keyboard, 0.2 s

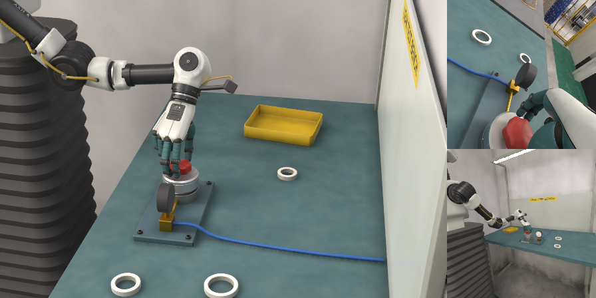R -96 732 1276, 1 100 1, -39 1 -92, 56, tips 15 11 124, 24 82 125, 6 82 126, -10 40 66, -22 40 59. Base. Camera 1679, 0 48 88, 100 0 0

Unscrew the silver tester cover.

> k1 e16 x1
